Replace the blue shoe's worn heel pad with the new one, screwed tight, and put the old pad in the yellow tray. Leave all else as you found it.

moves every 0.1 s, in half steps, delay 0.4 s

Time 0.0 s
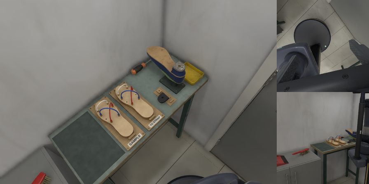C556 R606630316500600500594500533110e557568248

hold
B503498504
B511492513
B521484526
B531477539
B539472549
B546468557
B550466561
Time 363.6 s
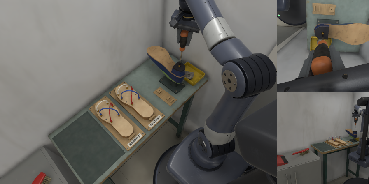C556 R539643403500600501415500553029e561598323

R504508500498590499500
R503506499499592497500
R502506496499594497500
R502508496499592497500
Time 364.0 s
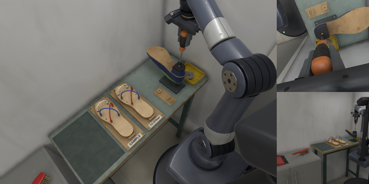C556 R539643403499600501446499584029e561598322

R502508496498592499500
R501508498496592498500
R499508497496592498500
R501510498496592500500
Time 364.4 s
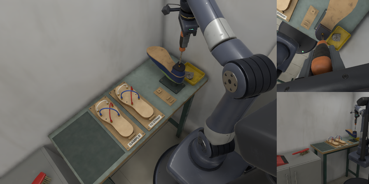C556 R539643403499600502513499599029e561598322

R500510496497592501500
R500510496497594501500
R498508499496590500500
R498510499495592502500
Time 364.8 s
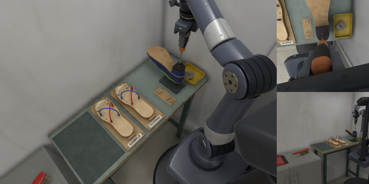C556 R539643403500600502567499574029e561598322

R498508499496592503500
R497508496499594502500
R496508500497594501500
R496508503496590503500
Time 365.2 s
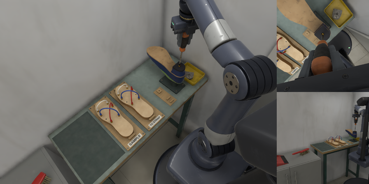C556 R539643403501600502600499507029e561598322

R497508501498592504500
R498508499500592504500
R500508500500592504500
R498508504498592504500
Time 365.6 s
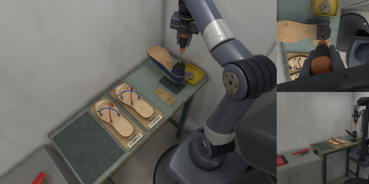C556 R538643403502600501581499441029e561598322

R495508504499592502500
R497508501501590503500
R499508502501560503500
R499508502501524503500
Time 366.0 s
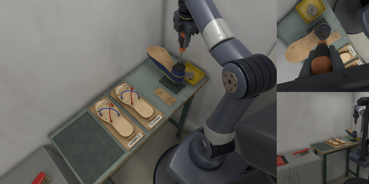C556 R538643403501600501525500403029e561598323

hold
hold
R502496501
R499492502
